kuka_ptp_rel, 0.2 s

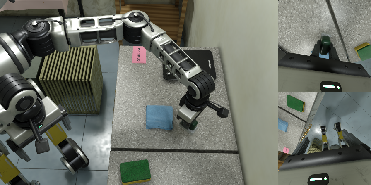R joints 110 5 -78 93 -69 102 -88, 338 51 1080, 0 0 -100, 0 -100 0, 110. L joints 87 61 -89 70 89 -89 13, 501 445 891, 0 0 -100, 7 -100 0, 25. Torso joints 361. Camera 705 21 1707, -41 39 -82, 69 73 0

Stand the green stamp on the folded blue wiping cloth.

R: PTP_REL {A1 -0.03, A2 0.10, A3 0.01, A4 0.06, A5 -0.01, A6 -0.01, A7 -0.03}
L: PTP_REL {A1 -0.25, A2 7.18, A3 0.92, A4 12.38, A5 -0.12, A6 -0.79, A7 5.19}
L: GRIP(19.5)
